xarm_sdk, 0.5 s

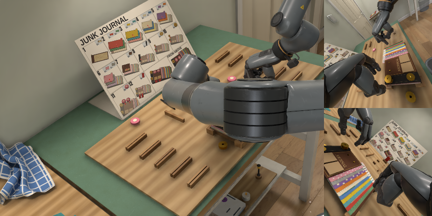R 446 -71 873, 10 2 -99, 98 14 10, 0, tips 24 44 81, 23 46 123, 6 43 75, -13 40 67. L 507 112 900, 0 0 -100, -22 97 0, 43, tips 17 -17 124, 26 -77 125, 6 -77 125, -13 -40 67. Base. Camera 99 866 1581, 49 -63 -61, -84 -52 -14
right.set_servo_cartesian([446.2, -70.8, 872.7, 174.1, -0.1, 98.0])
right.set_gripper_position(0)
right.move_thumb(23.6, 43.7, 80.6)
right.move_index(23.4, 45.9, 123.4)
right.move_middle(5.6, 43.5, 75.1)
right.move_ring(-13.1, 40.0, 66.8)
left.set_servo_cartesian([507.3, 112.2, 900.4, 180.0, -0.1, -167.1])
left.set_gripper_position(383)
left.move_thumb(16.9, -16.9, 123.6)
left.move_index(26.2, -76.6, 124.9)
left.move_middle(5.6, -76.7, 124.6)
left.move_ring(-13.1, -40.1, 66.6)
base.move(0.0, 0.0, 0.0)

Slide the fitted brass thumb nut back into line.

right.set_servo_cartesian([446.3, -70.8, 872.9, 174.0, -0.1, 98.0])
right.move_thumb(23.7, 44.1, 80.3)
right.move_index(23.4, 47.3, 124.2)
right.move_middle(5.6, 43.5, 75.0)
right.move_ring(-12.7, 40.0, 67.6)
left.set_servo_cartesian([507.2, 111.9, 900.6, 180.0, 0.0, -167.1])
left.set_gripper_position(381)
left.move_thumb(16.7, -16.9, 123.6)
left.move_index(26.0, -76.4, 124.8)
left.move_middle(5.6, -76.5, 124.5)
left.move_ring(-13.3, -40.5, 66.4)
base.move(-16.8, 0.0, 0.2)
